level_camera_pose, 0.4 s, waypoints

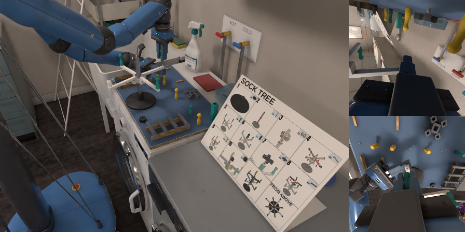R -55 522 1100, -3 100 -2, 66 0 -75, 16. L -54 600 1100, 83 0 -55, 55 0 83, 0. Base. Camera 1570, 0 62 79, 100 0 0
R486631525497600498566500425016 L487650525583500445555500583000 B500500500

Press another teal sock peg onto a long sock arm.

R486633525498600499566501425000
